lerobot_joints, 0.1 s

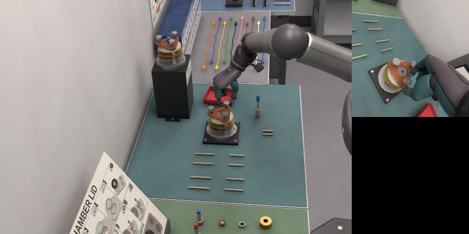R joints -23 60 -65 102 100 73 -114, 557 -86 125, 0 0 -100, 83 56 0, 13, tips 17 26 124, 16 64 126, 7 45 69, -10 42 62, -21 41 55. Torso joints 753. Base. Camera 308 1378 1180, 23 -77 -60, -97 -23 -8
{"j1.pos": -22.7, "j2.pos": 59.6, "j3.pos": -64.6, "j4.pos": 101.8, "j5.pos": 100.1, "j6.pos": 73.4, "j7.pos": -114.2, "grip.pos": 14, "thumb_x.pos": 16.9, "thumb_y.pos": 26.0, "thumb_z.pos": 124.2, "index_x.pos": 15.8, "index_y.pos": 64.4, "index_z.pos": 125.6, "middle_x.pos": 6.8, "middle_y.pos": 44.6, "middle_z.pos": 68.9, "ring_x.pos": -10.0, "ring_y.pos": 41.5, "ring_z.pos": 62.1, "little_x.pos": -21.1, "little_y.pos": 40.7, "little_z.pos": 55.3, "t1.pos": 753.4, "forward.pos": 0.0, "left.pos": 0.0, "turn_left.pos": 0.0}

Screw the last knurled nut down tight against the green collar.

{"j1.pos": -22.7, "j2.pos": 59.6, "j3.pos": -64.6, "j4.pos": 101.8, "j5.pos": 100.1, "j6.pos": 73.4, "j7.pos": -114.2, "grip.pos": 10, "thumb_x.pos": 2.9, "thumb_y.pos": 30.0, "thumb_z.pos": 124.2, "index_x.pos": 27.8, "index_y.pos": 60.4, "index_z.pos": 125.6, "middle_x.pos": 6.8, "middle_y.pos": 44.5, "middle_z.pos": 68.1, "ring_x.pos": -10.0, "ring_y.pos": 41.5, "ring_z.pos": 61.8, "little_x.pos": -21.2, "little_y.pos": 40.7, "little_z.pos": 54.9, "t1.pos": 753.4, "forward.pos": 0.0, "left.pos": 0.0, "turn_left.pos": 0.0}
